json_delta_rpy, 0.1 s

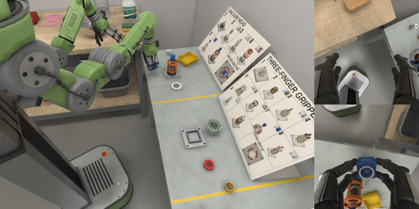R 582 111 74, 11 7 -99, 20 98 9, 38, tips 18 -27 146, 18 27 146, -18 27 146, -18 -27 146. L 458 354 137, 35 -3 -94, 59 -77 25, 126, tips 18 74 147, 18 -74 147, -18 -74 147, -18 74 147. Base. Camera 152 -595 690, 36 54 -76, 83 -56 0

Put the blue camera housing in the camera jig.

{"right": {"position": {"x": -4.1, "y": -20.7, "z": 10.5}, "rotation": {"roll": 0.4, "pitch": -3.8, "yaw": 3.7}, "grip": 0.19}}
